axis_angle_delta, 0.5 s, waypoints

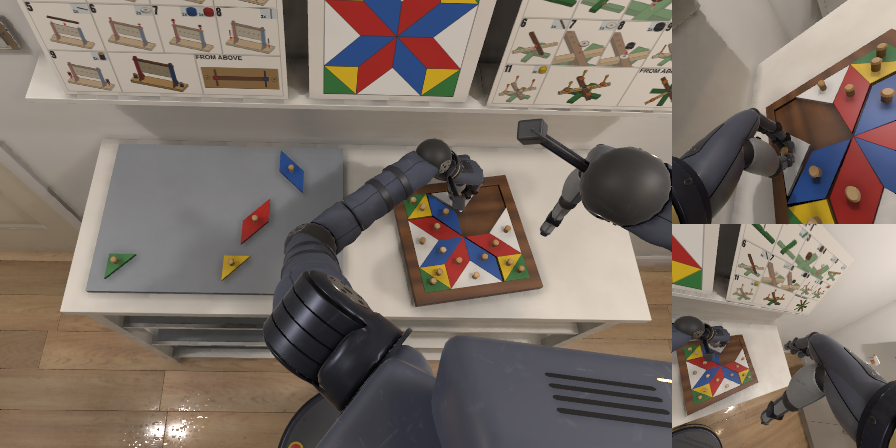R 433 86 465, 0 0 -100, 100 0 0, 96, tips 15 -12 123, 21 106 124, 4 106 125, -13 107 122, -28 104 102. L 596 250 38, 0 0 -100, -85 52 0, 6, tips 15 -35 124, 24 -54 125, 6 -59 125, -10 -40 63, -22 -39 57. Base. Camera -24 141 1057, 33 25 -91, 65 -76 3

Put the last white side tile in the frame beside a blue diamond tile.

right position: 0.0 0.0 0.0
left position: -0.5 1.2 -0.2; rotation: 0.58 -0.76 0.29 0.1; gripper: 0.0; thumb: 0.0 -0.3 -0.1; index: 0.0 0.0 0.0; middle: 0.0 0.2 -0.1; ring: 0.0 0.0 0.0; little: 0.0 0.0 0.0
base: 0.0 0.0 0.0
